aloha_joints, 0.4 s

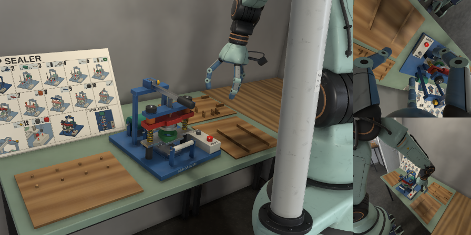R joints 21 14 116 15 47 -126, 382 -111 204, 0 15 -99, -8 99 15, 97, tips 0 -56 148, 49 28 148, -49 28 148. Torso joints 280. Base. Camera -324 650 571, 71 -57 -43, -60 -80 7
[0.363, 0.248, 2.024, 0.253, 0.819, -2.192, 0.68, 0.000, -0.056, 0.148, 0.049, 0.028, 0.148, -0.049, 0.028, 0.148, 0.280, 0.000, 0.000, 0.000]

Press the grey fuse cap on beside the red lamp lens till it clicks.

[0.469, 0.188, 1.997, 0.234, 0.927, -2.268, 1.00, 0.000, -0.081, 0.147, 0.071, 0.041, 0.147, -0.071, 0.041, 0.147, 0.280, 0.000, 0.000, 0.000]
